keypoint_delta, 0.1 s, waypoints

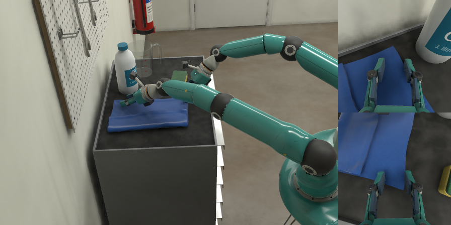R 11 962 1393, -63 76 -17, -26 0 97, 42. L -234 963 1382, -74 53 42, 50 0 87, 42. Camera 1945, -3 60 80, 100 6 0

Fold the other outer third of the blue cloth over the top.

R501503501499499498498500498 L500503499501501502501502502
